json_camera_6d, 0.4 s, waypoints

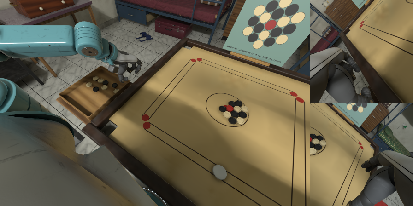R 398 120 250, 0 59 81, 67 -60 44, 96, tips 15 -12 123, 21 106 124, 4 106 125. L -100 -111 542, 0 59 81, -65 61 -45, 25, tips 16 -19 107, 17 -75 108, 6 -43 74. Camera 1143, 0 -59 -81
{"right": {"position": [0.398, 0.120, 0.250], "rotation": [-0.740, -0.543, 0.396, 0.672, -0.599, 0.436], "gripper": 0.096, "thumb": [0.015, -0.012, 0.123], "index": [0.021, 0.106, 0.124], "middle": [0.004, 0.106, 0.125]}, "left": {"position": [-0.100, -0.111, 0.542], "rotation": [0.759, 0.528, -0.381, -0.651, 0.613, -0.448], "gripper": 0.025, "thumb": [0.016, -0.019, 0.107], "index": [0.017, -0.075, 0.108], "middle": [0.006, -0.043, 0.074]}}

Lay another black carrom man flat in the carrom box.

{"right": {"position": [0.398, 0.120, 0.250], "rotation": [-0.740, -0.543, 0.396, 0.672, -0.598, 0.436], "gripper": 0.096, "thumb": [0.015, -0.012, 0.123], "index": [0.021, 0.106, 0.124], "middle": [0.004, 0.106, 0.125]}, "left": {"position": [0.046, -0.079, 0.519], "rotation": [0.783, 0.501, -0.369, -0.622, 0.633, -0.461], "gripper": 0.026, "thumb": [0.016, -0.019, 0.107], "index": [0.016, -0.075, 0.108], "middle": [0.006, -0.044, 0.074]}}
